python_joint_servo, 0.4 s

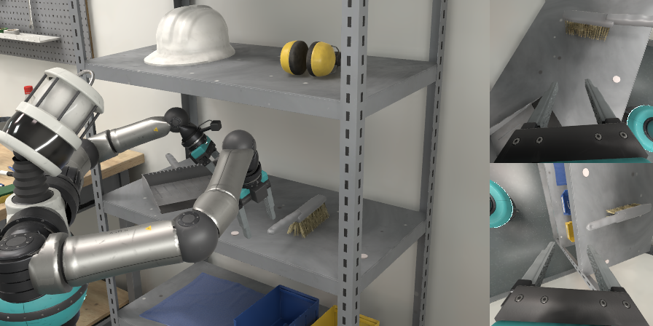R joints 94 6 -74 76 -95 86 -52, 467 121 129, 20 30 -93, 81 48 33, 64. L joints -15 83 32 98 -92 69 -14, 435 457 104, 61 -9 -79, -27 -96 -10, 54. Torso joints 241. Camera 305 -1161 763, 10 93 -35, 99 -12 -4
right.servo_j([1.646, 0.099, -1.296, 1.324, -1.652, 1.506, -0.906])
right.gripper.move(0.064)
left.servo_j([-0.265, 1.444, 0.553, 1.709, -1.604, 1.209, -0.240])
left.gripper.move(0.054)
torso.move(0.241)

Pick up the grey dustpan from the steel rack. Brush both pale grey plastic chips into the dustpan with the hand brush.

right.servo_j([1.628, 0.051, -1.283, 1.273, -1.739, 1.385, -0.568])
right.gripper.move(0.055)
left.servo_j([-0.313, 1.620, 0.483, 1.512, -1.651, 1.312, 0.219])
